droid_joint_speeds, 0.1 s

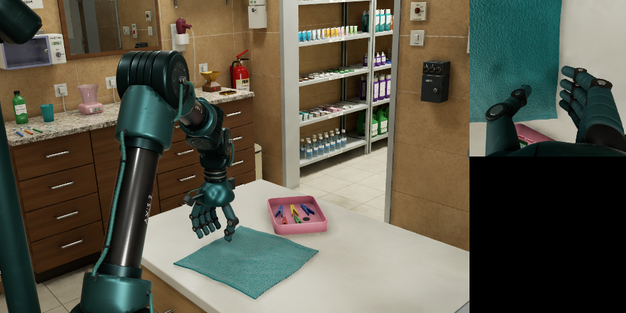R joints -33 27 104 -2 50 -65, 468 301 46, -2 2 -100, -16 99 3, 48, tips 0 -38 145, 35 29 147, 12 28 146, -12 29 146, -35 29 147. Camera -233 -660 625, 60 74 -30, 77 -64 -5

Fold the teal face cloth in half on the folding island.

[0.00, 0.00, 0.00, 0.00, 0.00, 0.00, 0.71, 0.000, 0.117, -0.030, 0.000, -0.057, -0.010, 0.000, -0.053, -0.010, 0.000, -0.056, -0.010, 0.000, -0.049, -0.010]
